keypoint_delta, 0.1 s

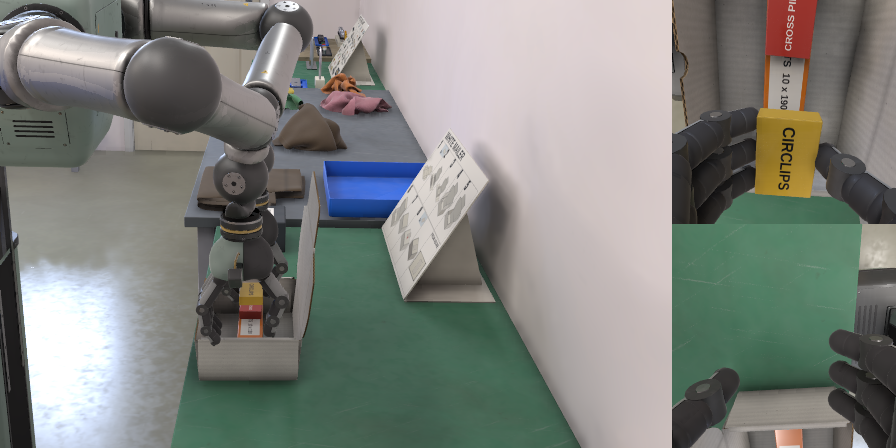R -115 590 1144, 1 100 0, -100 1 -8, 61, tips 0 -40 144, 23 38 146, 0 39 147, -23 38 146. L -123 626 1357, 0 100 0, 100 0 7, 34, tips 0 28 144, 23 -24 146, 0 -24 146, -23 -24 146. Base. Camera 758, 1 35 94, 100 -4 0

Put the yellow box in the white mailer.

R500500500504500500495500499t500499500i500500500m500500500r500501500 L501509500485499500514499502t500475491i500514496m500515496r500514496 B500500500
